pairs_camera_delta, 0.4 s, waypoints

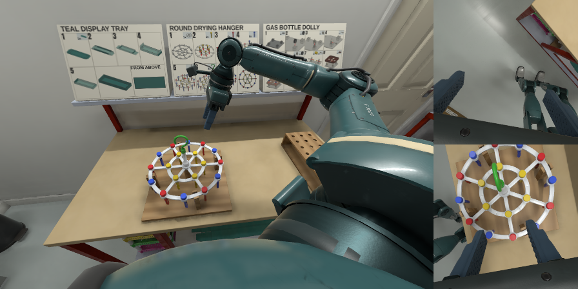R -33 -82 492, -33 73 59, -12 -66 74, 55. L -545 205 147, 0 75 67, 79 -40 45, 110. Base. Head -37 42. Camera 1413, 0 -75 -67

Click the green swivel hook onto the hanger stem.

done
